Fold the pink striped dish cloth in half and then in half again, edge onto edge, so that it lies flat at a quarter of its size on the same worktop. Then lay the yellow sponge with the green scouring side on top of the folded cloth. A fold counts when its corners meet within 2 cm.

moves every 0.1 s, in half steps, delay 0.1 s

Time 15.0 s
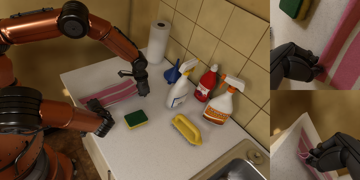C547 R469687385502590544450462578000t512533604i519541605m504540606r489538602e441600317 L521688419496584555453450573000t513464603i519455605m503455604r490459602e456587402

R507498485497500497500t501488500i499513500m500517499r500518500 L510498488495500496500t500515502i500488500m500487501r500483500
R515498479494500495500t500485501i497517500m500516500r500513500 L513496482489500494500t500516502i500487501m500489501
R518496476492502494500i498514499m500512500r501507499 L514494477485500490500t500510501i500492500r500490500
R516492477489502494500t500494501i499507500m500505500r500505499 L512488476482500487500i500497500
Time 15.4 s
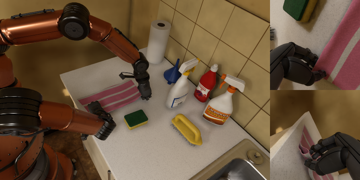C547 R471688381504591542449466579020t513523604i519555605m503556605r489555603e441598316 L524688415498586550452455575023t513478604i518443605m503443605r490443602e456588404

R508474484486500491500m500501500 L507474482477500486500
R502458491485502490500r500503500 L502460491477498486500t500505500i500496500m500495500r500495500
R504452483487514497500e485438487 L496458499482484487500t500516500i500484500m500484500r500485500
R510452469492528506500 L490464502489472491500t500516500i500484500m500484500r500485500
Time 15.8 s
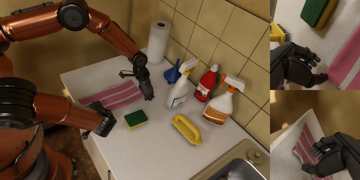C547 R473683378510594534449476582027t513519605i518559605m503559605r489559602e439590316 L526683412506592538448470580028t513481604i518441605m503440605r489440602e454584411

R510454454495534509500 L484470500492466494500r500489499
R507456448494536508500 L478474498491464495500
R501458449492536509500 L472480503491464495500r500498500
R498458449492534509500 L468482504491464495500
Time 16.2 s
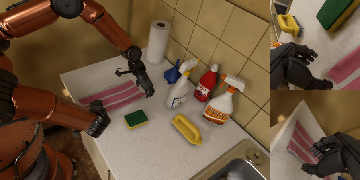C547 R475672367512596524474479594027t513519605i518559605m503559605r489559602e434575307 L522676411502595531426481565059t513497605i518425605m503425605r489425602e448573413

R498462443492534509500 L467486502493464496500
R497466441495536509500 L470488499494464495500
R494466438495536509500 L471490497492464494500
R491468438492534509500 L468492497491464495500
